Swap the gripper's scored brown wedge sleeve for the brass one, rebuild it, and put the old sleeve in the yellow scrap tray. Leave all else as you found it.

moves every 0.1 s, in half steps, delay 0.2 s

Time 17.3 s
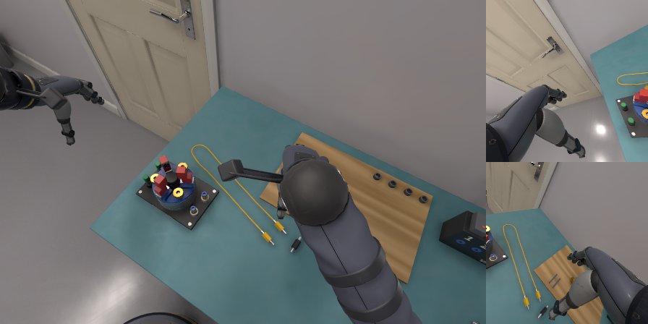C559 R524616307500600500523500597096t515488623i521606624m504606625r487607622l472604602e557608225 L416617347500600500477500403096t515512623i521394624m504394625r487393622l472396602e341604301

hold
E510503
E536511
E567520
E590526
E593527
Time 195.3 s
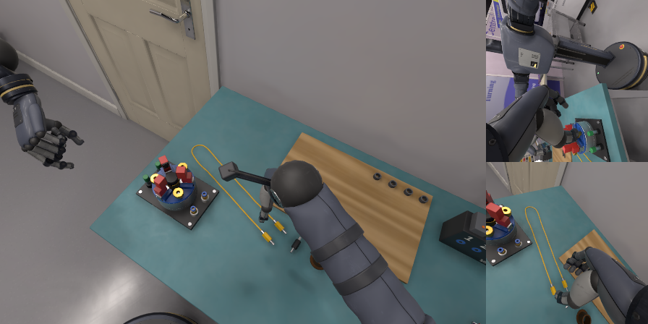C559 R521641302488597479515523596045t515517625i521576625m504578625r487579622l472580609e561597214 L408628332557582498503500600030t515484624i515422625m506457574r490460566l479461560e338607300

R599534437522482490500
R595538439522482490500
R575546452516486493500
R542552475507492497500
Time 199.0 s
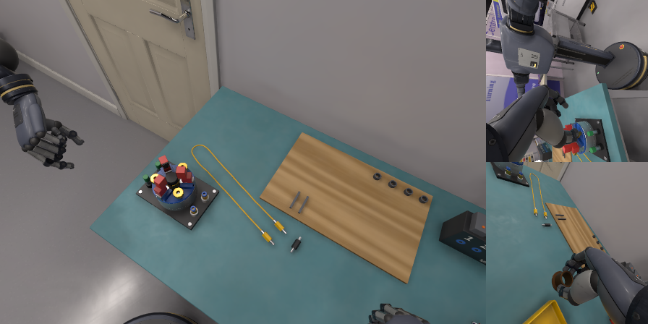C559 R571650238500600500497500600027t515527624i521569625m503569625r487564622l472566609e539592142 L408628332557582498503500600030t515484624i515422625m506457574r490460566l479461560e338607300

R535518421
R519534459t500517495
R507534486
R501518497
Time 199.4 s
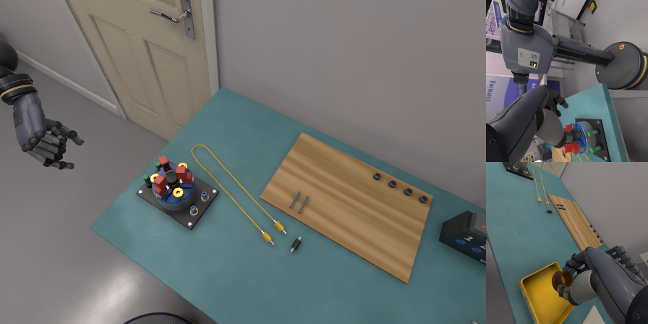C559 R580652219500600500497500600026t515527624i521569625m503569625r487564622l472566609e533595136 L408628332557582498503500600030t515484624i515422625m506457574r490460566l479461560e338606300

hold
R498498501
hold
hold
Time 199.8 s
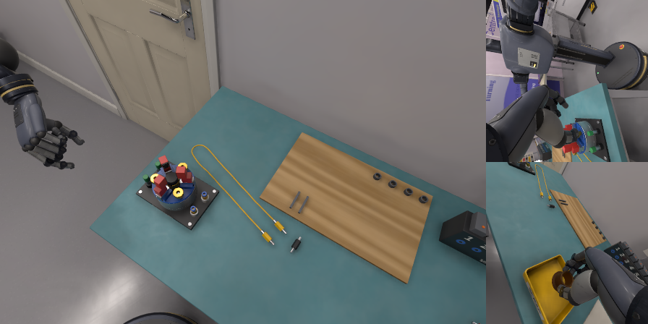C559 R580656218500600500497500600026t515527624i521569625m503569625r487564622l472566609e533595136 L408628332557582498503500600030t515484624i515422625m506457574r490460566l479461560e338606300

R500516500
R500532500
R500538500
R500534500
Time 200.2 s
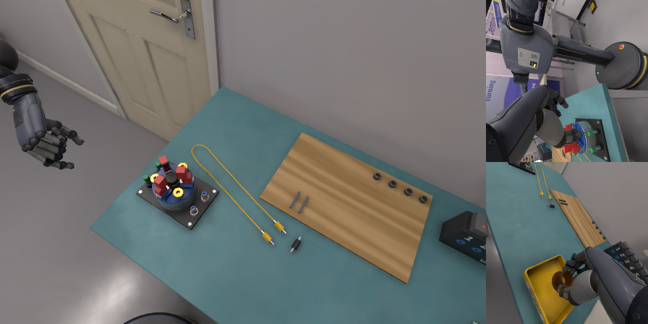C559 R580658218500600500497500600026t515527624i521569625m503569625r487564622l472566609e533596136 L408628332557582498503500600030t515484624i515422625m506457574r490460566l479461560e338606300

R500526500
R500516500
R500508500
hold
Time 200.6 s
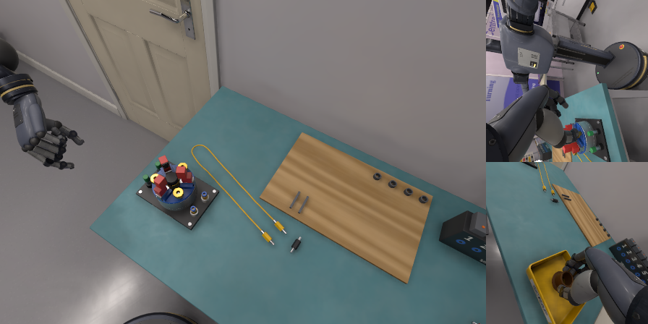C559 R581665218500600500497500600026t515527624i521569625m503569625r487564622l472566609e534598137 L408628332557582498503500600030t515484624i515422625m506457574r490460566l479461560e338606300

hold
Rt500508498i500495499m501496499
Rt500499500i500499500m500499500
Rt500499500i500502500m500502500r500502500l500502500
Rt500498500i500503500m500503500r500503500l500503500
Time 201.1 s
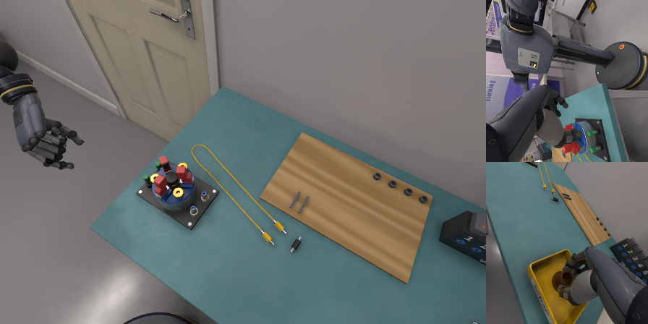C559 R581666218500600500497500600027t514526624i521569625m504569625r487564622l472566609e534598137 L408628332557582498503500600030t515484624i515422625m506457574r490460566l479461560e338606300

R499498498t500497500i500504500m500504500r500505500l500505500
R500490500t500492500i500508500m500507500r500512500l500512500
R500476500t500491500m500507500r500512500l500511500
R498460501l500508500
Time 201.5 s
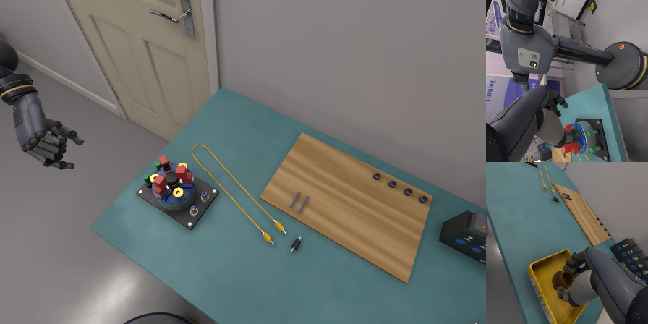C559 R581665218500600500497500600038t514521624i521574625m503574626r487571622l472573609e534597137 L408628332557582498503500600030t515484624i515422625m506457574r490460566l479461560e338606300

R498434501t501497500
R500410500
R500394500
R499392498
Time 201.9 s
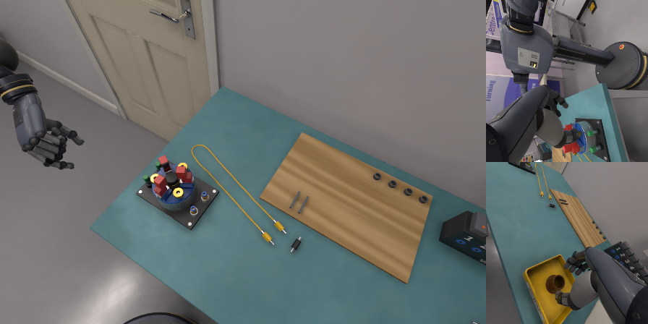C559 R581651218500600500497500600049t515515624i521578625m504579626r487579622l472581609e533594135 L408628332557582498503500600030t515484624i515422625m506457574r490460566l479461560e338606300

R499412498
R500438500
R501468502
hold
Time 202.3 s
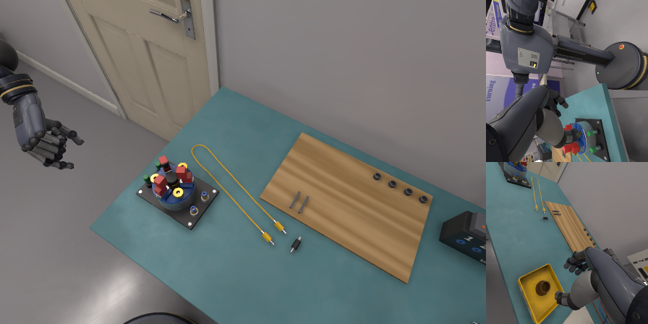C559 R580632218501600500497500600049t515515624i521578625m504579626r487579622l472581609e532589135 L408628332557582498503500600030t515484624i515422625m506457574r490460566l479461560e338606300

R500500500
hold
hold
hold
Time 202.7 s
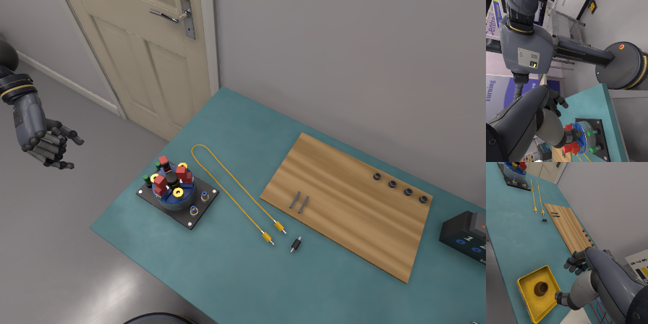C559 R580631218500600500497500600049t515515624i521578625m504579626r487579622l472581609e532589135 L408628332557582498503500600030t515484624i515422625m506457574r490460566l479461560e338606300

hold
hold
hold
hold
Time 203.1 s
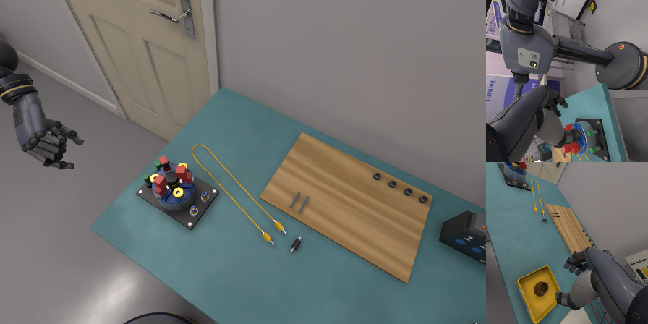C559 R580631218500600500497500600049t515515624i521578625m504579626r487579622l472581609e532589135 L408628332557582498503500600030t515484624i515422625m506457574r490460566l479461560e338606300

hold
hold
hold
hold
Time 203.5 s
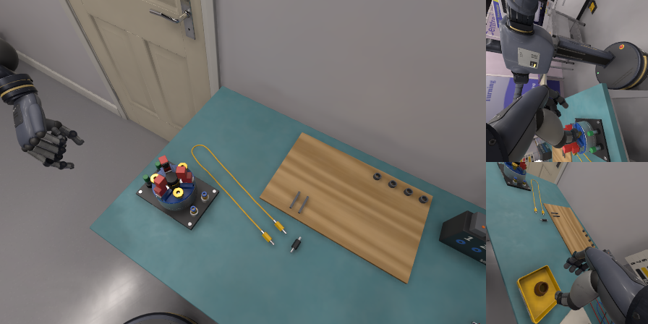C559 R580631218500600500497500600049t515515624i521578625m504579626r487579622l472581609e532589135 L408628332557582498503500600030t515484624i515422625m506457574r490460566l479461560e338606300

done
